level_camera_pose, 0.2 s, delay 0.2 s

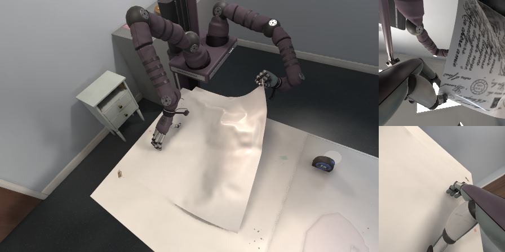R -223 860 536, -1 100 -1, -57 -2 -82, 114, tips 16 -48 120, 21 133 124, 4 134 123, -12 134 119, -31 134 100. L 266 660 675, -35 -54 -77, 81 24 -54, 0, tips 10 -34 140, 16 -43 142, 7 -38 65, -9 -36 58, -23 -35 52. Camera 1754, -11 81 57, 99 13 0
R444715384499600499443498418114t500500500i500500500m500500500r500500500l500500500 L566665419465446423581524446000t500500500i500500500m500500500r500500500l500500500

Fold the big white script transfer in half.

R437715388499600499443498418114t500501501m499499501r499500500l500501500 L567674417469448421579533448000t506490498i501510495l500500501
